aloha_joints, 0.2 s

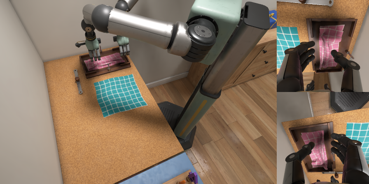R joints 97 5 -115 89 -70 6 40, 501 -8 135, 1 -8 -100, -69 72 -6, 45, tips 0 -32 145, 23 30 146, 0 30 146, -23 30 147. L joints 97 15 -122 69 -59 17 -79, 643 125 137, 5 -6 -100, 69 -72 8, 45, tips 0 32 145, 23 -30 147, 0 -30 147, -23 -30 147. Torso joints 793. Base. Camera 86 796 903, 18 -56 -81, -91 -40 7
[1.698, 0.261, -2.133, 1.202, -1.033, 0.292, -1.380, 0.36, 0.000, 0.032, 0.145, 0.023, -0.030, 0.147, 0.000, -0.030, 0.147, -0.023, -0.030, 0.147, 1.688, 0.080, -2.004, 1.552, -1.227, 0.107, 0.701, 0.36, 0.000, -0.032, 0.145, 0.023, 0.030, 0.146, 0.000, 0.030, 0.146, -0.023, 0.030, 0.147, 0.793, 0.000, 0.000, 0.000]

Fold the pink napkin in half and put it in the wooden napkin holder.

[1.702, 0.269, -2.131, 1.219, -1.034, 0.284, -1.374, 0.35, 0.000, 0.032, 0.145, 0.023, -0.030, 0.147, 0.000, -0.030, 0.147, -0.023, -0.030, 0.147, 1.690, 0.081, -2.001, 1.562, -1.229, 0.104, 0.709, 0.36, 0.000, -0.033, 0.145, 0.023, 0.030, 0.146, 0.000, 0.030, 0.146, -0.023, 0.030, 0.147, 0.792, 0.011, 0.000, -0.064]
